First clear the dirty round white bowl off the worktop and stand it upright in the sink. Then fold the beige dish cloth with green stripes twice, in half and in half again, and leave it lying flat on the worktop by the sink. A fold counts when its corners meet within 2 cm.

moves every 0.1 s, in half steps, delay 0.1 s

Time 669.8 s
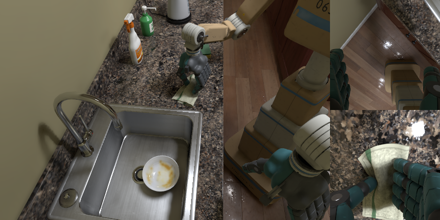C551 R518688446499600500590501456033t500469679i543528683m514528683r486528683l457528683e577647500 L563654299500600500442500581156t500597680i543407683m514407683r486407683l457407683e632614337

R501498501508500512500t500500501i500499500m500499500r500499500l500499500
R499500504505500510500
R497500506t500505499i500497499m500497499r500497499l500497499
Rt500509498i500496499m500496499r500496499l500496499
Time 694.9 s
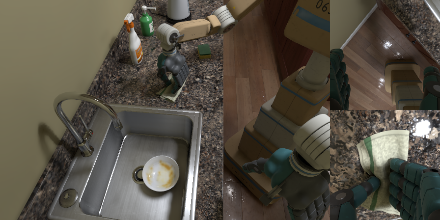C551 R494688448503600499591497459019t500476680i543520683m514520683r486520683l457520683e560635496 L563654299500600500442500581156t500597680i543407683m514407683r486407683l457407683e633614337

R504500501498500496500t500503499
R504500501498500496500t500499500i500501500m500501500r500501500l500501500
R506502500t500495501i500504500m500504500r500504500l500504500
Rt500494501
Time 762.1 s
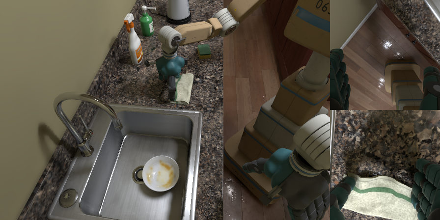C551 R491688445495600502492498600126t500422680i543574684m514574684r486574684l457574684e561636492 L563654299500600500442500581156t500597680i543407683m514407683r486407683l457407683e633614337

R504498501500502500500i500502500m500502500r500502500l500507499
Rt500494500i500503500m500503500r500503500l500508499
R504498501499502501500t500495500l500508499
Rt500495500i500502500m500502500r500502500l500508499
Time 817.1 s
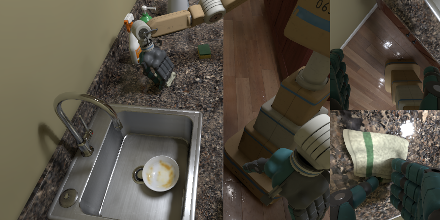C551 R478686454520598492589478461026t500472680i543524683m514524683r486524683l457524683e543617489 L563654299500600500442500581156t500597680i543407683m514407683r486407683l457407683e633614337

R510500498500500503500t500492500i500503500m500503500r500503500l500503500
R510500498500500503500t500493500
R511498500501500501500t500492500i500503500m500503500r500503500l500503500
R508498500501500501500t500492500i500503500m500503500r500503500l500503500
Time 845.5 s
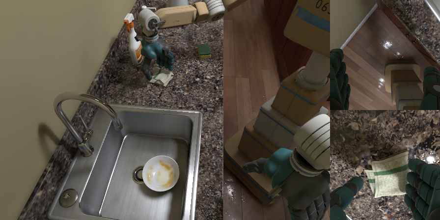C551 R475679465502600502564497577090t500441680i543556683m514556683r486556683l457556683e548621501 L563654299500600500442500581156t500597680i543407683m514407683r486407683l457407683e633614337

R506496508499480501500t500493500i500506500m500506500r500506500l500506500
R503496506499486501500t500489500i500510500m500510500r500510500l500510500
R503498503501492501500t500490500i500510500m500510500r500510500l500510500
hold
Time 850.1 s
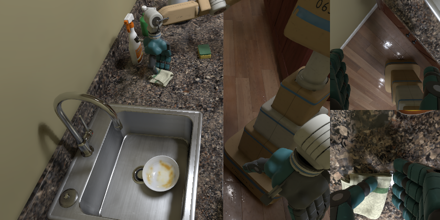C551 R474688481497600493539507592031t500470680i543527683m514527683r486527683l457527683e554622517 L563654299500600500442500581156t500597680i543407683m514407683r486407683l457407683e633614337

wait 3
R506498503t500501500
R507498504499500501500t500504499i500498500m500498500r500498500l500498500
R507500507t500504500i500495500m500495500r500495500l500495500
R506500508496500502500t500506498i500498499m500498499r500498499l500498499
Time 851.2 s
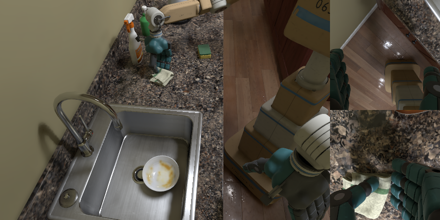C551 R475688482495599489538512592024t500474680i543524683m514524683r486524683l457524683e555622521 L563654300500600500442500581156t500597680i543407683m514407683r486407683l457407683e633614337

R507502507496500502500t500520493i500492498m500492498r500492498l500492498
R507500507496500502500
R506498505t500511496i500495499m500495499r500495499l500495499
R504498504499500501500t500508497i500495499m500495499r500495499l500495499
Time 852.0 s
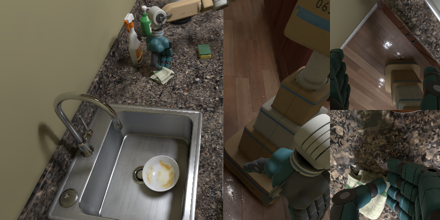C551 R475689484494599485539516591000t500489675i543515681m514515681r486515681l457515681e557622525 L563654299500600500442500581156t500597680i543407683m514407683r486407683l457407683e633614336

R503500500t500508497i500495499m500495499r500495499l500495499
hold
Rt500509497
R503498500i500495499m500495499r500495499
Rl500495499
Rt500510496
Ri500494498m500494498r500494498l500494498
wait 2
R503496500
R503488497503498503500
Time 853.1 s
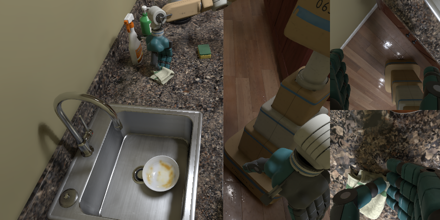C551 R475689484494599486539516591000t500489676i543514682m514514682r486514682l457514682e557622525 L563654300500600500442500581156t500597680i543407683m514407683r486407683l457407683e633614337

R503478494504498504500
R502468491506500505500
R502460489506500508500
R501456484503498514500
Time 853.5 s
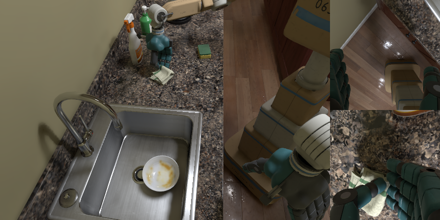C551 R475683482490599490537513592000t500489676i543514682m514514682r486514682l457514682e557621525 L563654299500600500442500581156t500597680i543407683m514407683r486407683l457407683e633614336

R501456482499496516500
R501458482498498514500
R499458477498498514500
R498456473498498517500
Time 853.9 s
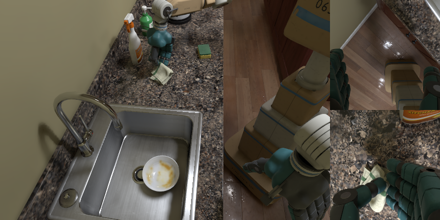C551 R474676478480597489534517592000t500489676i543514682m514514682r486514682l457514682e559621528 L563654300500600500442500581156t500597680i543407683m514407683r486407683l457407683e633614336

R499456472498498517500
R499456472496496516500
R498456473498496514500
R498460476498496514500
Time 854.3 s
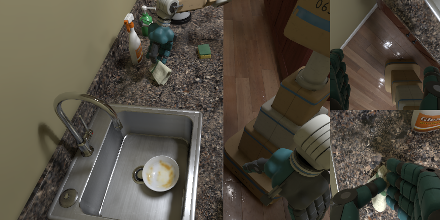C551 R473667472468594487530523593000t500489676i543514682m514514682r486514682l457514682e559620530 L563654299500600500442500581156t500597680i543407683m514407683r486407683l457407683e633614336

R498472482498496511500
R501488493
hold
hold
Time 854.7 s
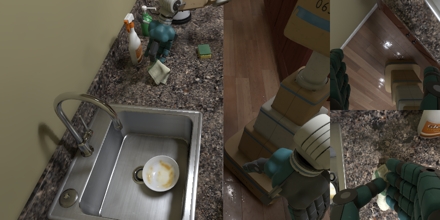C551 R472663469463592486526525593000t500489676i543513682m514514682r486514682l457513682e559620531 L563654299500600500442500581156t500597680i543407683m514407683r486407683l457407683e633614336

hold
hold
R503494500
hold
R501496501
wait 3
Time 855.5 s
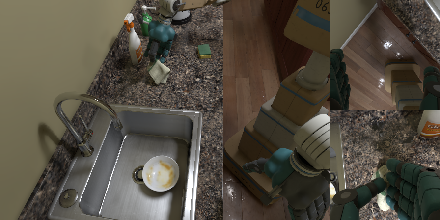C551 R472663469463592485526525593000t500489676i543513682m514514682r486514682l457513682e559620531 L563654300500600500442500581156t500597680i543407683m514407683r486407683l457407683e633614337

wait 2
R504490496500500503500
R504484490499498504500
R502478483498498509500
R501472479498496511500
R503468473498496511500
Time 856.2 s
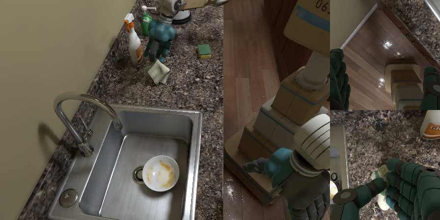C551 R472661467460590484525527593000t500489676i543513682m514514682r486514682l457513682e559620531 L563654300500600500442500581156t500597680i543407683m514407683r486407683l457407683e633614336

R503466467496496513500
R500464465496496516500
R499466466498496514500
R497466468498496514500
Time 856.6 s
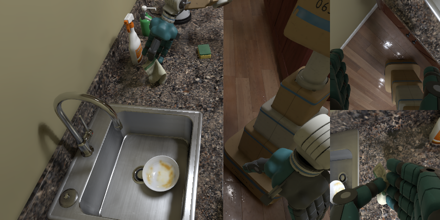C551 R471654460452586481519531593000t500489676i543513682m514513682r486513682l457513682e560621529 L563654299500600500442500581156t500597680i543407683m514407683r486407683l457407683e633614336

R497466470498494514500
R500466470496494513500
R500468470496494513500
R500466467496494513500
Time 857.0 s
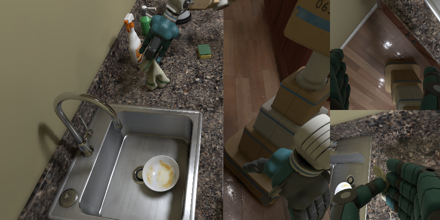C551 R470647452444580477511534593000t500489676i543513682m514513682r486513682l457513682e559623526 L563654299500600500442500581156t500597680i543407683m514407683r486407683l457407683e633614337

R501464466498494511500
R503466465498494511500t500511495
R503468465499496513500
R500468462496494513500
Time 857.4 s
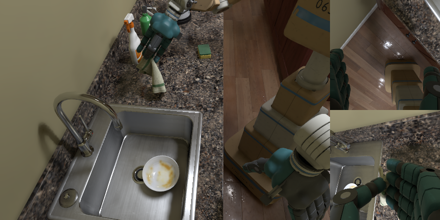C551 R469641446439575474505536593000t500489676i543513682m514513682r486513682l457513682e558625522 L563654299500600500442500581156t500597680i543407683m514407683r486407683l457407683e633614337

R497470462496494513500
R499474469498496511500
R502476474499496510500
R504480481499496507500
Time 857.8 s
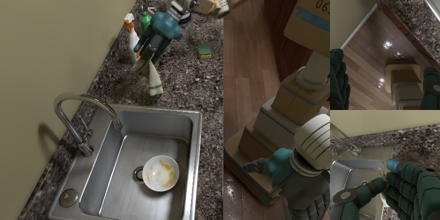C551 R468635438434569470498538592000t500489676i543513682m514513682r486513682l457513682e558628516 L563654299500600500442500581156t500597680i543407683m514407683r486407683l457407683e633614337

R504486487499498504500
hold
R503494497499500501500
hold
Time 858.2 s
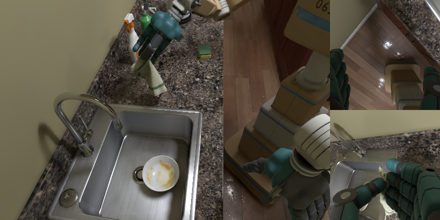C551 R468633435432566469495538592000t500489676i543513682m514513682r486513682l457513682e558629513 L563654300500600500442500581156t500597680i543407683m514407683r486407683l457407683e633614337

hold
R504496501
hold
hold
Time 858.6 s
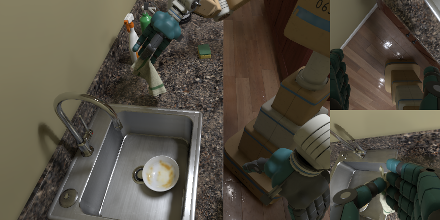C551 R468633435432566469495539592000t500489676i543513682m514513682r486513682l457513682e558629514 L563654300500600500442500581156t500597680i543407683m514407683r486407683l457407683e633614337

hold
hold
hold
hold
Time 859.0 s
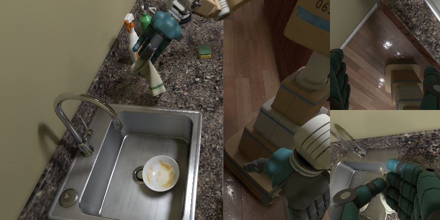C551 R468633435432566469495539592000t500489676i543513682m514513682r486513682l457513682e558629514 L563654300500600500442500581156t500597680i543407683m514407683r486407683l457407683e633614337

hold
hold
R503502503
R504512504
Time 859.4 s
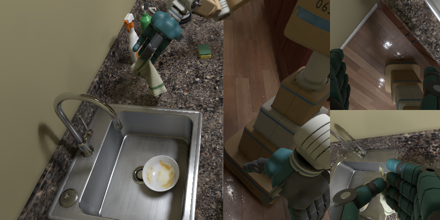C551 R468633435432566469495539592000t500489676i543513682m514513682r486513682l457513682e558629514 L563654299500600500442500581156t500597680i543407683m514407683r486407683l457407683e633614337

R506524508
R506530511
R506534517
R508536521
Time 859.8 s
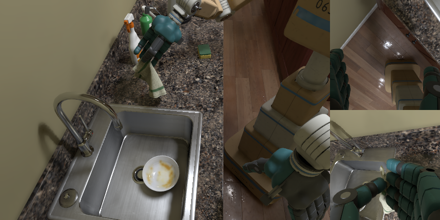C551 R468638436432566469495539592000t500489676i543513682m514513682r486513682l457513682e561631515 L563654299500600500442500581156t500597680i543407683m514407683r486407683l457407683e633614337

R510536528499498501500
R511534532
R514530535499498501500
R516528539497498500500
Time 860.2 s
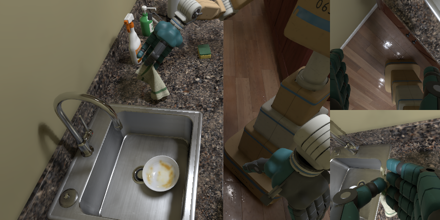C551 R470647442432566468494539592000t500489676i543513682m514513682r486513682l457513682e567633522 L563654300500600500442500581156t500597680i543407683m514407683r486407683l457407683e633614337

R516528542497498500500
R514528540
R514528538499500499500
R516528536498502496500
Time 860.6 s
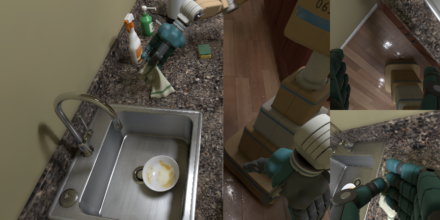C551 R473655452432565466493541591000t500489676i543513682m514513682r486513682l457513682e574630535 L563654300500600500442500581156t500597680i543407683m514407683r486407683l457407683e633614337

R514528538498506496500
R513528539498506496500
R512528541498506496500
R510530542497506494500
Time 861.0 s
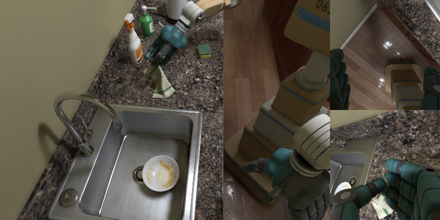C551 R475661459433566467497542591000t500489676i543513682m514513682r486513682l457513682e577628540 L563654299500600500442500581156t500597680i543407683m514407683r486407683l457407683e633614336

R510524536498506496500
R510518531498504496500
R508512524500502497500
R508508518500502497500
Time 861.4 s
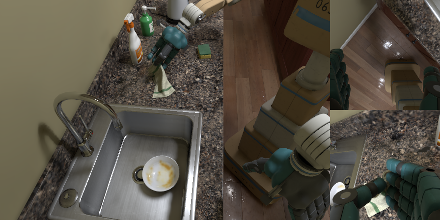C551 R476667467434568468502544590000t500489676i543513682m514513682r486513682l457513682e580626545 L563654300500600500442500581156t500597680i543407683m514407683r486407683l457407683e633614336

R506502508
hold
hold
hold
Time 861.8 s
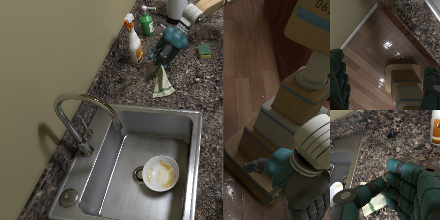C551 R477669469435569469504544590000t500489676i543513682m514513682r486513682l457513682e581625547 L563654299500600500442500581156t500597680i543407683m514407683r486407683l457407683e633614336

R503494500
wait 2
R502484489
R502470477
R506454464501498501500
R507448457
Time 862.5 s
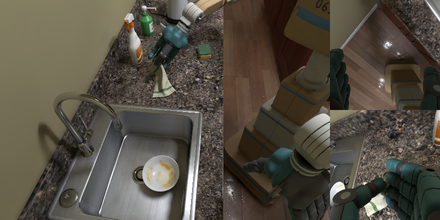C551 R477666467435569469503544590000t500489676i543513682m514513682r486513682l457513682e580625546 L563654300500600500442500581156t500597680i543407683m514407683r486407683l457407683e633614336

R508446453500496503500
R509450454502496504500
R511456461502496504500
R511462467500494503500
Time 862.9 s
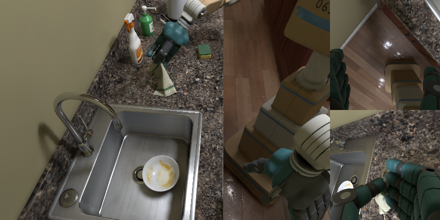C551 R478656457434568468501543590000t500489676i543513682m514513682r486513682l457513682e575627540 L563654299500600500442500581156t500597680i543407683m514407683r486407683l457407683e633614337

R510472474
R511478480500496503500
R511482485500494503500
R511488491500494503500
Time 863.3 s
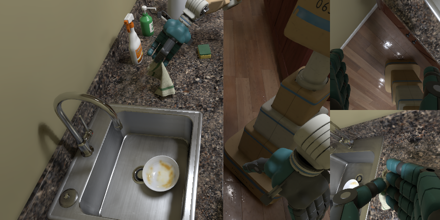C551 R480650451434567466497542591000t500489676i543513682m514513682r486513682l457513682e573628537 L563654300500600500442500581156t500597680i543407683m514407683r486407683l457407683e633614337

R513498501500496500500
R519510512498500496500
R526522522497500494500
R534534531498500493500
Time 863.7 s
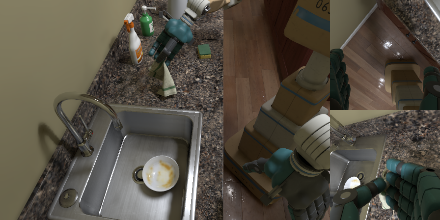C551 R482651451435568464495543590000t500489676i543513682m514513682r486513682l457513682e574627539 L563654299500600500442500581156t500597680i543407683m514407683r486407683l457407683e633614337

R534534531498502490500
R531530528497506489500
R528528526497508489500
R529528524498508487500
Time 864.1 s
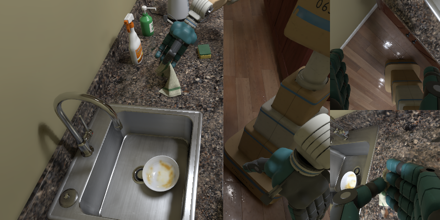C551 R489659458440572465501545589000t500489676i543513682m514513682r486513682l457513682e580625547 L563654300500600500442500581156t500597680i543407683m514407683r486407683l457407683e633614337

R531528526498508487500
R531524528498508487500
R529520527500506489500
R526516524498506490500
